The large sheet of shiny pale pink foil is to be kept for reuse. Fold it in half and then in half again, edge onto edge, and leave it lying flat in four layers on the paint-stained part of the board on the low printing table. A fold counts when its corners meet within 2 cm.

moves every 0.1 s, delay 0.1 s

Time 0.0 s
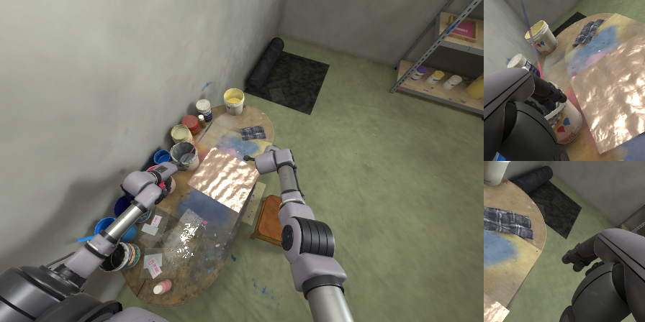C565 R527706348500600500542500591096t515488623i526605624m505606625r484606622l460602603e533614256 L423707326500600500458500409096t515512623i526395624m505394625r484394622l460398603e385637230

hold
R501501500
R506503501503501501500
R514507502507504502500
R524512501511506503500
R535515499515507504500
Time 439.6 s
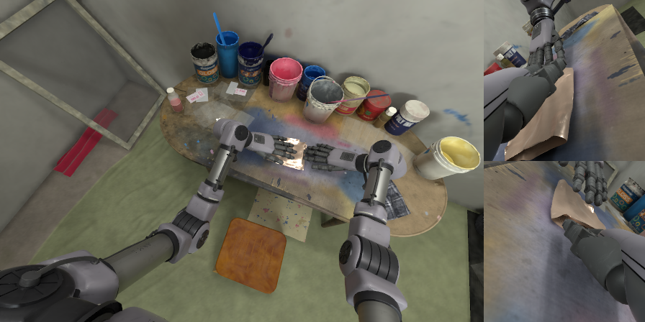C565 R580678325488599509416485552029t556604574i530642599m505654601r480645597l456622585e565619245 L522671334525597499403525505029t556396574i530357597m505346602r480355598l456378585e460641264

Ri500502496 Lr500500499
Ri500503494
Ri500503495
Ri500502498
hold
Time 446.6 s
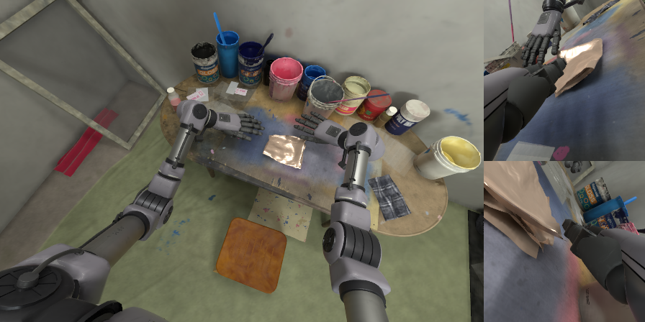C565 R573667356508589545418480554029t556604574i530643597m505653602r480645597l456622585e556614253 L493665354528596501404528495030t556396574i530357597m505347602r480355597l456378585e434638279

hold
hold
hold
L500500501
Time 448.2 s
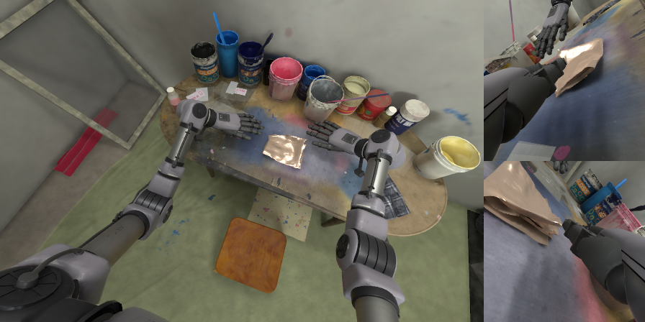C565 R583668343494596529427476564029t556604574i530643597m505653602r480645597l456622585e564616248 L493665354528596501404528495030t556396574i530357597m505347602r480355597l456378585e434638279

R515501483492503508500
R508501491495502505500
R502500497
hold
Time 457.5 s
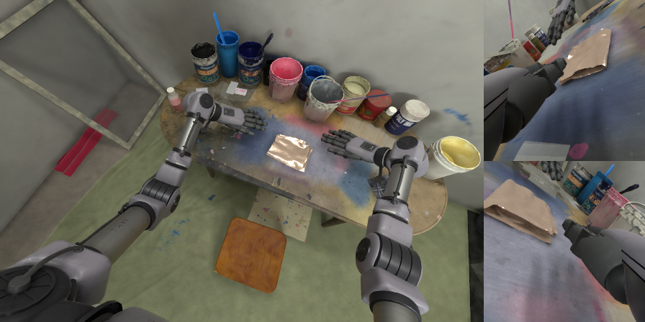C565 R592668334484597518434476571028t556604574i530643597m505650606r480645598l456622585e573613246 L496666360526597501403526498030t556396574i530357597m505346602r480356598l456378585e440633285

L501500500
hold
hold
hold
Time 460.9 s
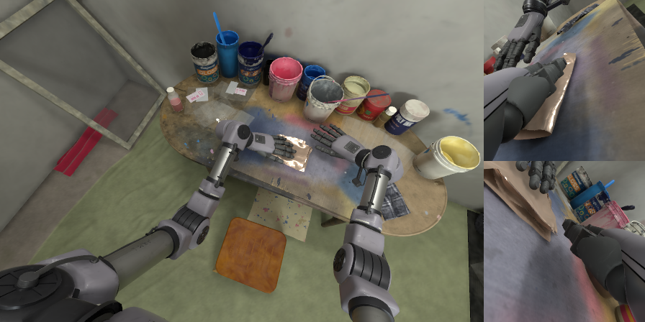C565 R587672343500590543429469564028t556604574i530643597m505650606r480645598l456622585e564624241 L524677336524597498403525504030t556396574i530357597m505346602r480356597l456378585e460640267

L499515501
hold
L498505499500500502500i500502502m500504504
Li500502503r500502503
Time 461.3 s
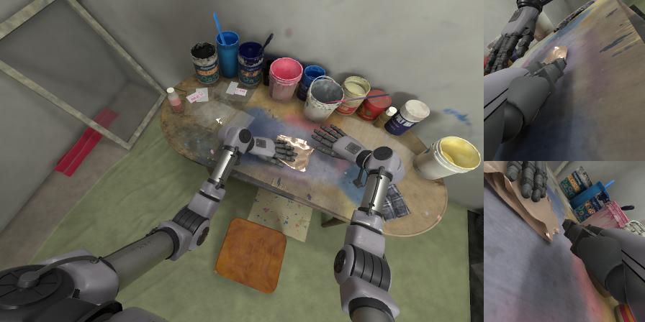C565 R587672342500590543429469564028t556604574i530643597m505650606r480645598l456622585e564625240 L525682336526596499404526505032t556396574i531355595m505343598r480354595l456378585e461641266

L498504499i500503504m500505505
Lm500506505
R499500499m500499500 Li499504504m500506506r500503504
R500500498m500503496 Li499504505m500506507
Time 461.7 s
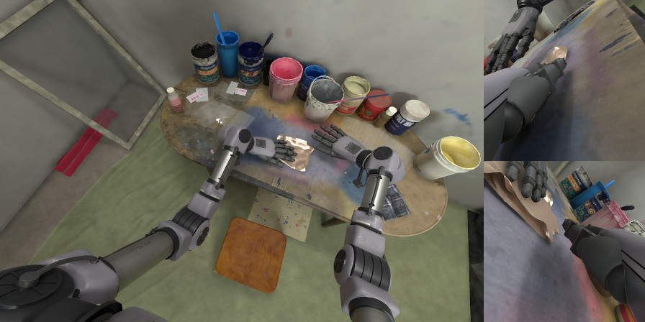C565 R587672342500590543429469564028t556604574i530643597m505650606r480645598l456622585e564625240 L525681336527596499404527505031t556396574i531355595m505344598r480354596l456378585e460641266

Rm500504495 Lm500507508r500503504
Lr500503503
Li499504505m500507508r500503503
Lm500507508r500503503
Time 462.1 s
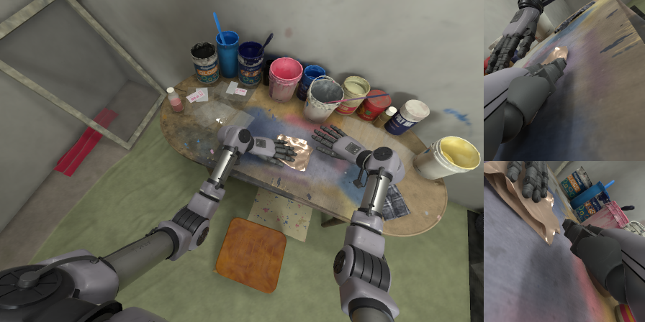C565 R587672342500590543429469564028t556604574i530643597m505650606r480645598l456622585e564625240 L525681336527596499404527505030t556396574i530356596m505346600r480355598l456378585e460641266

Rm500499500 Lm500506508r500503503
Rm500503496 Lr500504502
Lm500506507
Lr500502499
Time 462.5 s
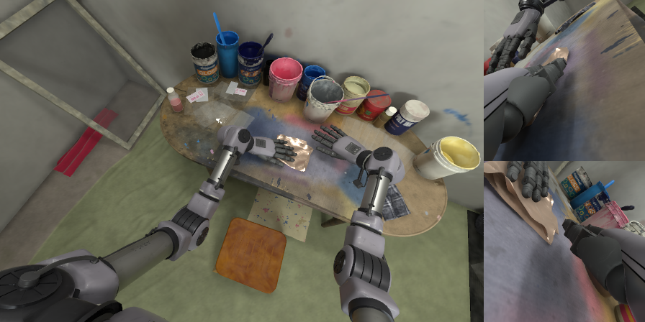C565 R587672342500590543429469564027t556604574i530643597m505649608r480645598l456622585e564625240 L525681336528596500404528505030t556396574i530357597m505346601r480356599l456378585e460641266

Li500503503r500501499
Li500503502m500507508
Lm500508508r500500501
Li499504503
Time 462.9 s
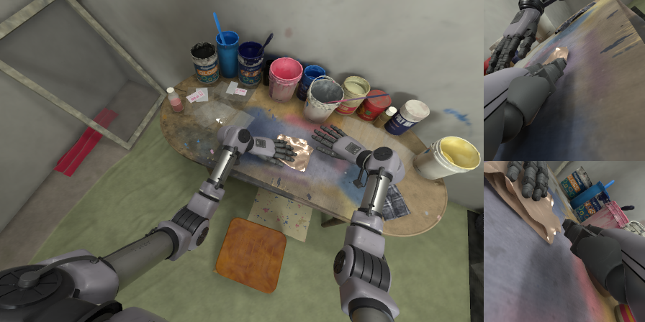C565 R587672342500590543429469564028t556604574i530643597m505650606r480645598l456622585e564625240 L525681336528596499404528505030t556396574i530357597m505345600r480357597l456378585e460641266

Lm500509509
Lr500501502
R495500503499499499500 Li499504504
R486498510500498497500 Lm500509509
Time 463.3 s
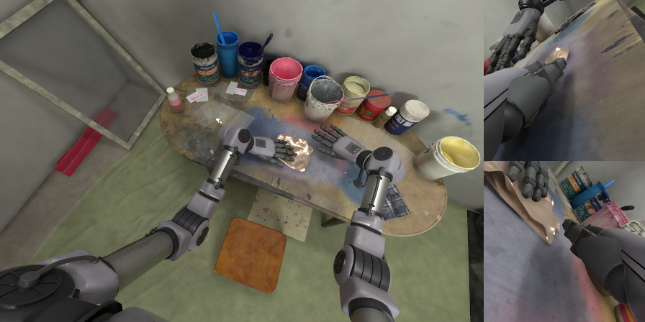C565 R587672342500590543429470564028t556604574i530643597m505650606r480645598l456622585e564625240 L525681336528596499404528505029t556396574i530358597m505346601r480356598l456378585e460641266

R477496518500496495500 Lm500509510r500501502
R470495522500495494500 Li499503505
R468494524500495494500 Lm500509510
R469495524500495494500 Li500502504r500501501
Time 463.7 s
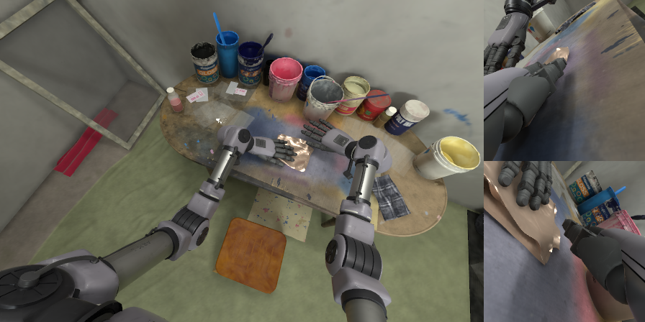C565 R577670350504590543423475559028t556604574i530643597m505650606r480645598l456622585e559621246 L525681336528596499404528505030t556396574i530357597m505346601r480356598l456378585e460641266

R473495521500495494500 Lm500510510
R478496517500496495500 Lr500500501
R484498511500498497500 Li500501501
R492499505500499498500m500499500 Li500501500m500510510
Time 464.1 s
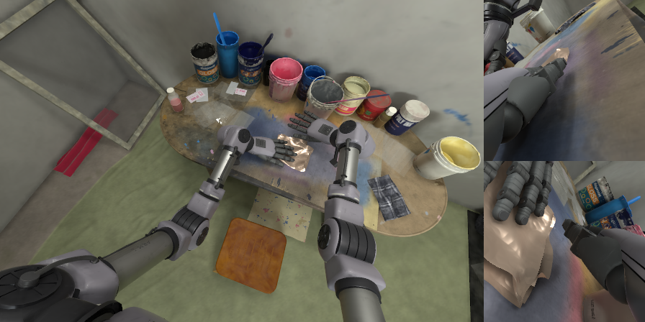C565 R567668359508590544418481554028t556604574i530643597m505650606r480645598l456622585e553613254 L525681336528596499404528505030t556396574i530357598m505346601r480355598l456378585e460641266

Lr500500499
Rm500504495 Lr500499498
Li500501500r500500499
Li500501500m500510510
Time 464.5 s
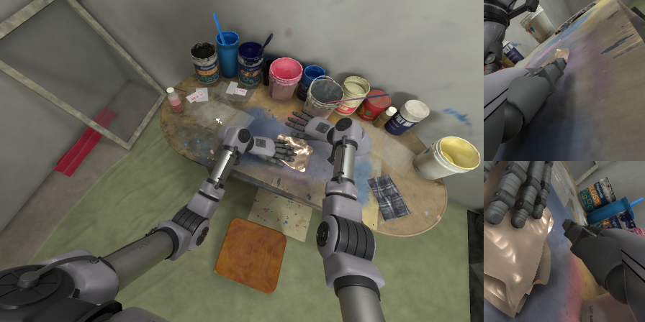C565 R566668360509589544418482554027t556604574i530643597m505648608r480645598l456622585e552611256 L525681336528596499404528505029t556396574i530357598m505346601r480355597l456378585e460641266

Li500501499
R500501499 Li500500498m500511510
Li500499497
R500501499m500499500 Li500498496
Rm500503496 Li500497494m500511511
Li500496493
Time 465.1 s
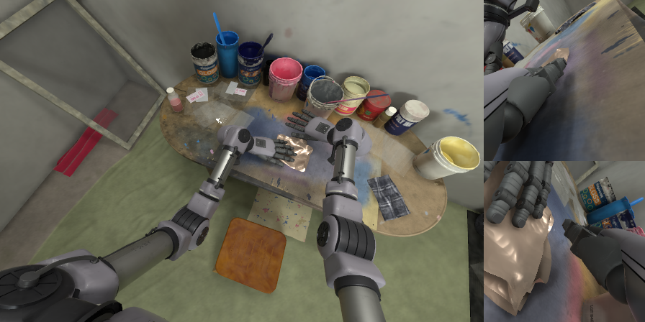C565 R566668360509590544418482554027t556604574i530643597m505649608r480645598l456622585e552611256 L525681336528596499404528505030t556396574i530357597m505346601r480355597l456378585e460641266

Li501496491
Li500496493
Li500500499m500512513
Li500502504r500500501
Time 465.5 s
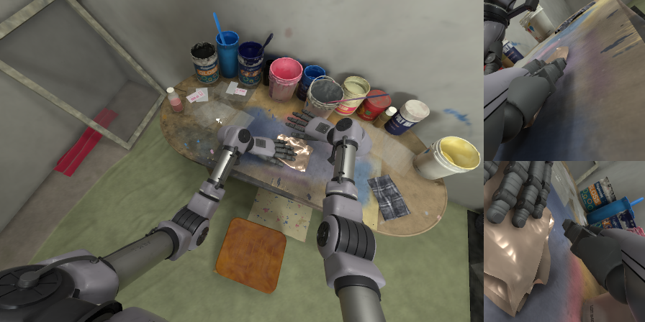C565 R566668360509590544418482554028t556604574i530643597m505650606r480645598l456622585e552611256 L525681336528596499404528505032t556396574i531353590m505345600r480355597l456378585e460641266

R503500495498500501500 Li499504507m500513514
R513498485493501502500
R523496476489502504500 Lm500514514
R527495471487503505500 Lr500500499
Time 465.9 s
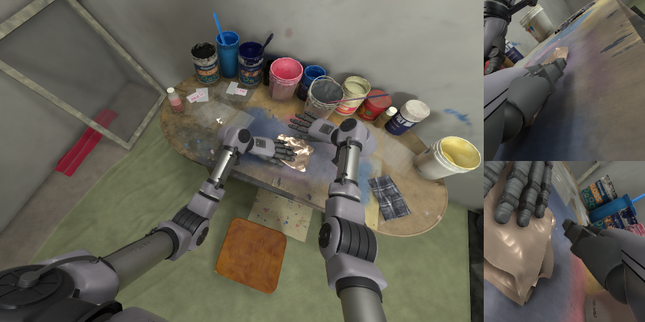C565 R569668355507592538418484556028t556604574i530643597m505650606r480645598l456622585e553612255 L525681336528596499404528505031t556396574i530356596m505345601r480355597l456378585e460641266

R528497470486503504500 Lm500514514r500500499
R526501471488502503500 Lm500514513r500501500
R524504474491501503500
R519509479 Lm500514513r500500501
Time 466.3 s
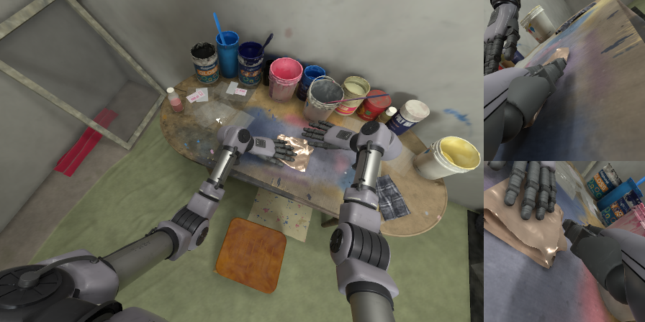C565 R580667343503598521421489561028t556604574i530643597m505650606r480645598l456622585e559614252 L525681336528596499404528505030t556396574i530356597m505346602r480356597l456378585e460641266

R513511485 Lm500514513
R506512491
R501510497
R500510500 Lr500500499
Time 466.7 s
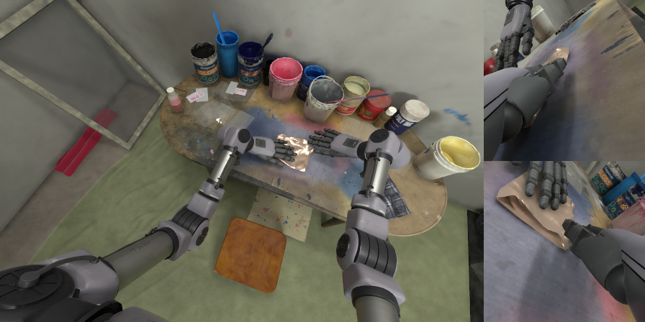C565 R585671337502598519421490561028t556604574i530643597m505650606r480645598l456622585e563616249 L525681336528596499404528505030t556396574i530356597m505346601r480355598l456378585e460641266

R499510500
R500509499 Lr500500499
R499510499
R499510499 Lm500515513r500500501
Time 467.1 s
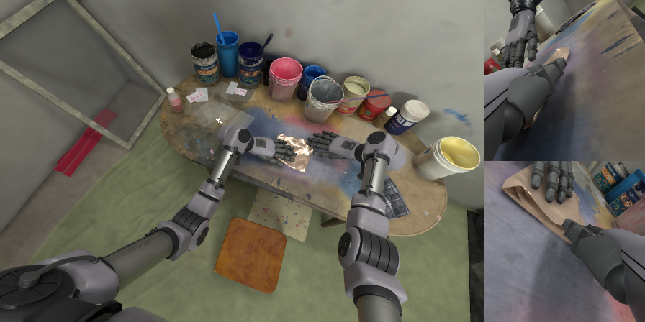C565 R585675338502598519422490561028t556604574i530643597m505650606r480645598l456622585e564615249 L525681336528596500404528505030t556396574i530356597m505346601r480355597l456378585e460641266

R500510499m500502498 Lm500515514
R502509497m500502498
R504508496m500501498
R507506496i500497503m500501498 Lr500499499
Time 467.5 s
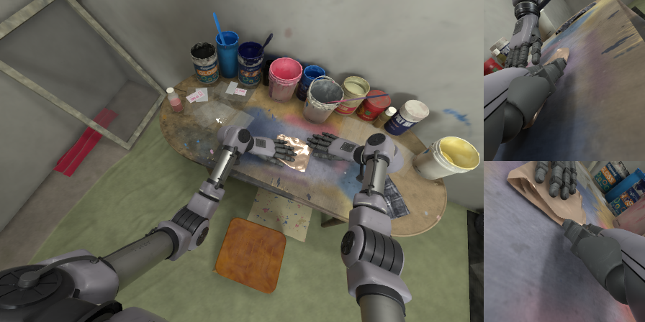C565 R586678338501598520421488561032t556604574i531646594m505655601r480645598l456622585e565613250 L525681336528596500404528505030t556396574i530356597m505347602r480355598l456378585e460641266

R509504495i499495505m500499500
R509502495m500499500
R507499495m500499500 Lr500499499
R505496496i499496505m500499500
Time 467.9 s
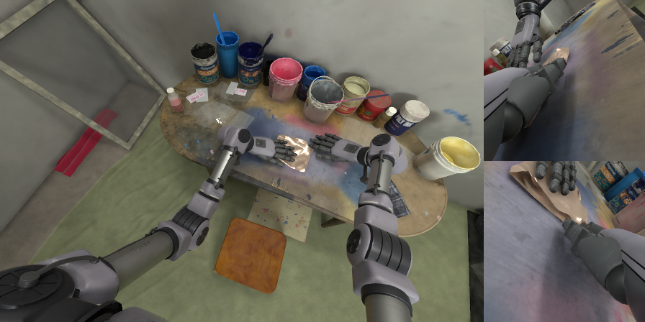C565 R589678337501598520421488561031t556604574i530644595m505655600r480645598l456622585e567611250 L525681336528596500404528505030t556396574i530356597m505346601r480354596l456378585e460641266

R503494497i500498503m500499499
R501492498i500498503m500500498 Lm500515515
R501491498i500501500
R501491498i500501499m500504496
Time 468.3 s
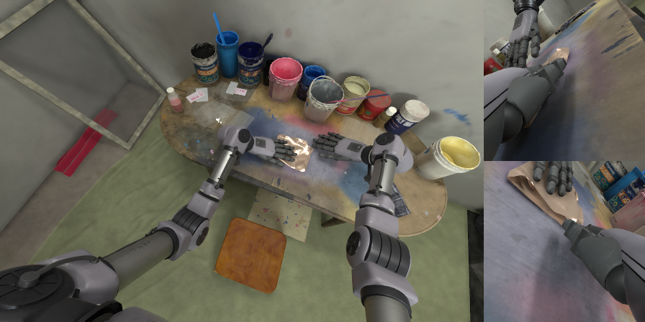C565 R590675336502598519422490561028t556604574i530641599m505652604r480645598l456622585e567612249 L525681336528596499404528505030t556396574i530356597m505346602r480353596l456378585e460641266

R500490500i500501498
R496486505
R491484510501500499500i500501499m500499500 Lm500516514
R485486516503499499500
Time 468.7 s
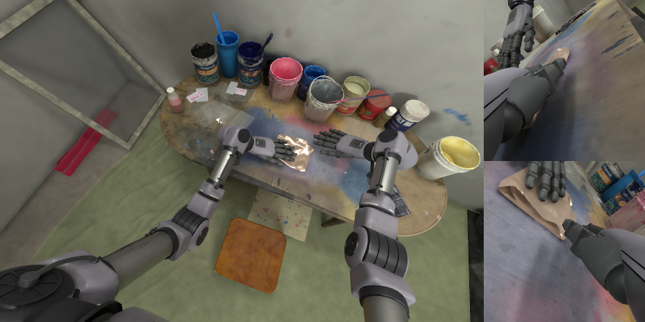C565 R590670337502598519421490561030t556604574i530642597m505655600r480645598l456622585e567613249 L525681336528596500404528505030t556396574i530356597m505346602r480353596l456378585e460641266

R480492519506498498500m500499501
R476498522509498497500
R474503522510498497500
R473505522511497497500
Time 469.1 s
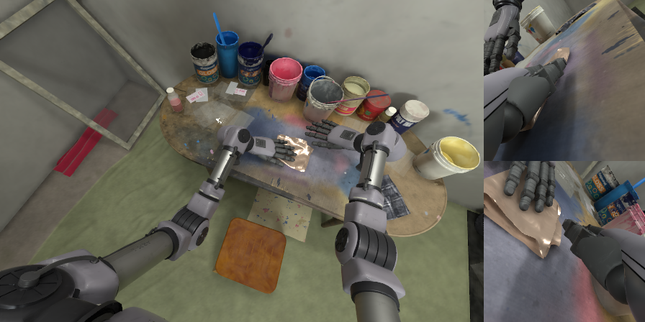C565 R581667347505596529420487558030t556604574i530643597m505654601r480645598l456622585e562613252 L525681336528596500404528505029t556396574i530356597m505347602r480353596l456378585e460641266

R475504522511497497500
R477504520509498497500
R483502515507499498500
R491502507504499499500 Lm500515514
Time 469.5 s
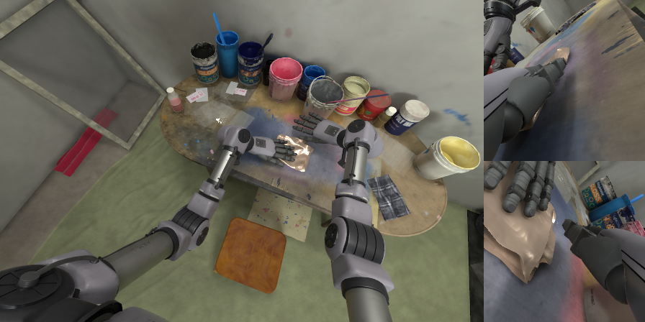C565 R572668356508591542417483553030t556604574i530643597m505654602r480645598l456622585e556612255 L525681336528596500404528505030t556396574i530356597m505347602r480353596l456378585e460641266

R497501501
hold
hold
R503500488496502504500
R508499476493503508500
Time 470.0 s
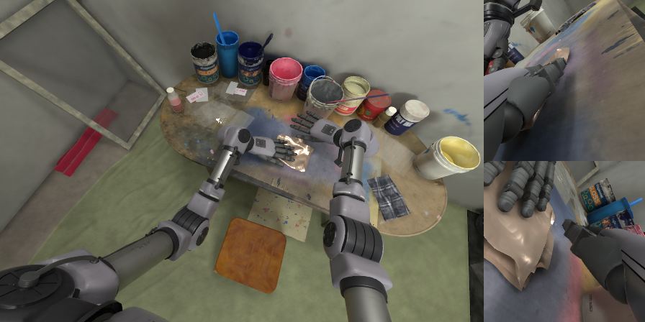C565 R570668358508590544417482552030t556604574i530643597m505654602r480645598l456622585e555611255 L525681336528596500404528505030t556396574i530356597m505347602r480353596l456378585e460641266

R510500468490504510500 Lm500515515
R511500465489505512500
R511500465488505513500
R511500467488504512500
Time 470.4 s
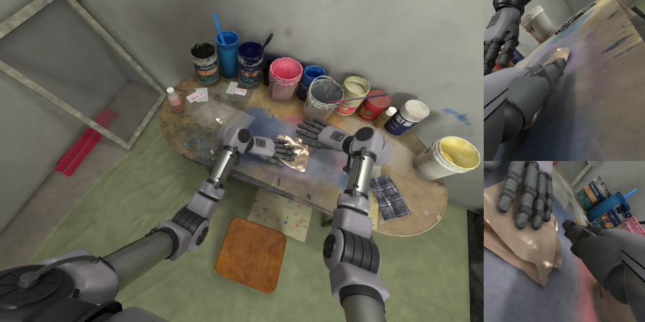C565 R574668346497595532423478559030t556604574i530643597m505654602r480645598l456622585e557620248 L525681336528596499404528505030t556396574i530356597m505346602r480353596l456378585e460641266

R508501468490503510500
R504503466492501509500
R498508461494498506500 Lm500516514
R492510460497495502500
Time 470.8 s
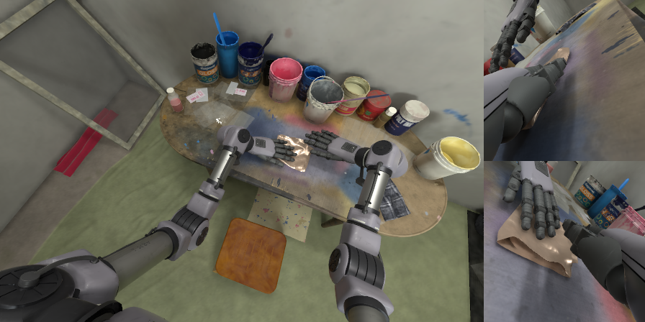C565 R577668331484597519429475566030t556604574i530643597m505654602r480645598l456622585e562626240 L525681336528596499404528505030t556396574i530356597m505346602r480353596l456378585e460641266

R490510464499494500500
R491509471500495500500
R495512484500497500500
R498517494
